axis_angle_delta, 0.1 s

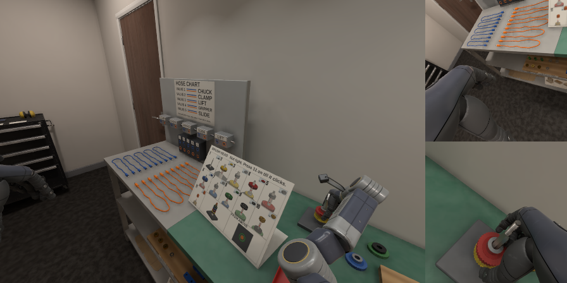R 624 -504 84, 15 20 -97, 80 -61 0, 45, tips 15 6 124, 15 87 126, 6 44 74, -10 41 65, -21 39 59. L 429 341 332, 0 0 -100, -100 0 0, 96, tips 15 12 123, 21 -106 124, 4 -106 125, -13 -107 122, -28 -104 102. Base. Camera 127 -8 594, 93 -9 -37, -9 -100 0

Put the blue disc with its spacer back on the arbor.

right position: 0.0 0.0 1.1; gripper: 4.5; thumb: 0.0 0.0 0.0; index: 0.0 0.0 0.0; middle: 0.0 0.0 0.0; ring: 0.0 -0.1 0.1; little: 0.0 0.0 0.0
left position: 0.0 0.0 0.0
